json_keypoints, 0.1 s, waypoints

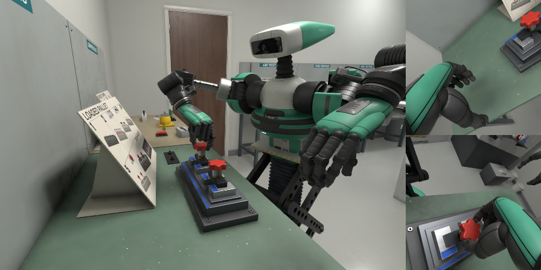R 446 -30 125, 0 0 -100, -39 92 0, 19, tips 15 24 124, 15 70 125, 6 45 63, -10 43 56, -22 42 51. L 439 345 171, 0 0 -100, -94 35 0, 72, tips 15 -3 125, 21 -90 125, 4 -91 126, -13 -91 122, -28 -92 108. Base. Camera 825 486 335, -58 -77 -26, -80 60 0
{"right": {"points": [445.9, -30.2, 245.4, 453.9, -47.4, 125.3, 438.8, -11.9, 125.4], "thumb": [15.1, 23.8, 124.0], "index": [15.0, 69.9, 125.3], "middle": [6.5, 44.9, 62.7], "ring": [-10.1, 43.0, 55.9], "little": [-22.0, 41.8, 50.6]}, "left": {"points": [438.7, 345.6, 291.2, 396.1, 361.4, 171.0, 482.3, 329.0, 171.4], "thumb": [14.9, -3.2, 124.6], "index": [21.2, -90.0, 125.4], "middle": [3.8, -90.7, 125.7], "ring": [-12.8, -90.9, 121.9], "little": [-27.7, -92.2, 107.8]}, "base": [0.0, 0.0, 0.000]}

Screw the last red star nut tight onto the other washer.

{"right": {"points": [446.4, -30.6, 248.0, 450.1, -41.8, 128.0, 443.7, -19.0, 128.0], "thumb": [18.2, 46.7, 118.1], "index": [18.5, 45.2, 117.4], "middle": [6.5, 43.9, 63.9], "ring": [-10.1, 42.5, 56.0], "little": [-21.3, 40.9, 51.2]}, "left": {"points": [439.2, 345.3, 291.3, 396.6, 361.1, 171.1, 482.7, 328.8, 171.5], "thumb": [14.9, -3.3, 124.7], "index": [21.2, -89.7, 125.4], "middle": [3.9, -89.9, 125.7], "ring": [-12.8, -91.1, 121.9], "little": [-27.7, -92.0, 107.8]}, "base": [0.7, 0.3, 0.000]}
